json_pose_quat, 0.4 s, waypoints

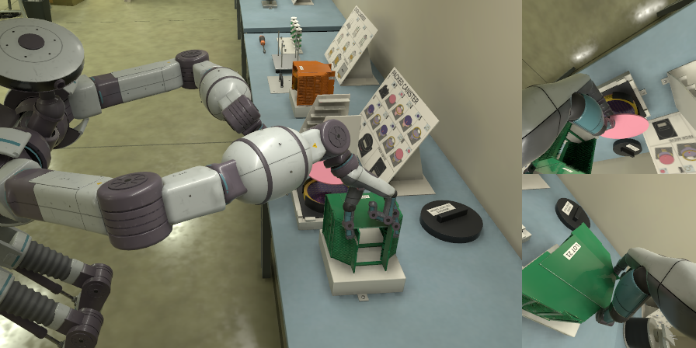R 957 -341 172, -1 -35 -94, 100 -2 0, 57, tips 22 7 153, 22 113 156, 9 56 79. L 845 0 139, 96 -2 -29, 29 19 94, 0, tips 22 -48 153, 25 -66 155, 9 -56 79. Base. Camera 625 -1220 933, 7 83 -55, 100 -8 0
{"right": {"position": [0.957, -0.341, 0.172], "rotation": [0.124, 0.704, 0.688, -0.128], "gripper": 0.057, "thumb": [0.022, 0.007, 0.153], "index": [0.022, 0.113, 0.156], "middle": [0.009, 0.056, 0.079]}, "left": {"position": [0.845, 0.000, 0.139], "rotation": [0.462, 0.516, 0.617, 0.373], "gripper": 0.000, "thumb": [0.022, -0.048, 0.153], "index": [0.025, -0.066, 0.155], "middle": [0.009, -0.056, 0.079]}, "base": [0.000, 0.000, 0.000]}

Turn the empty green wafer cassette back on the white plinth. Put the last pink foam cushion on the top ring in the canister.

{"right": {"position": [0.958, -0.341, 0.173], "rotation": [0.123, 0.701, 0.691, -0.129], "gripper": 0.042, "thumb": [0.022, 0.015, 0.154], "index": [0.022, 0.105, 0.157]}, "left": {"position": [0.845, -0.002, 0.137], "rotation": [0.463, 0.516, 0.616, 0.373], "thumb": [0.023, -0.061, 0.148], "index": [0.027, -0.051, 0.149]}}
